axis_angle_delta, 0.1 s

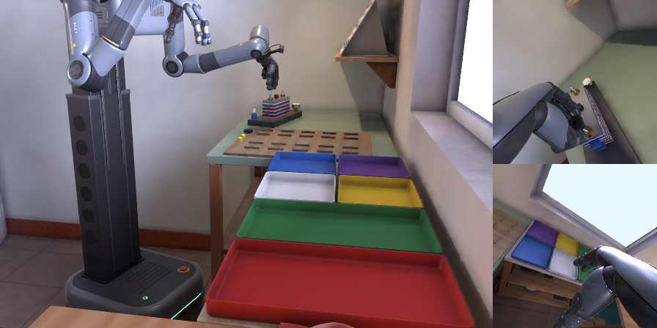R 454 -247 1162, 0 0 -100, 100 0 0, 96, tips 17 -13 122, 29 106 123, 6 107 125, -18 107 121. L 344 490 956, 0 0 -100, 14 -99 0, 24, tips 17 -28 123, 25 -67 124, 6 -68 124, -13 -42 56. Base. Camera 1195 -1297 1198, -46 85 -28, 88 48 0

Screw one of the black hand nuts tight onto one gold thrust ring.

right position: 0.0 0.0 0.0
left position: -0.2 0.1 -0.4; gripper: 0.9; thumb: 0.3 -2.3 -0.7; index: -0.1 1.2 -0.4; middle: 0.0 1.2 -0.5; ring: 0.0 0.0 0.0
base: 0.0 0.0 0.0
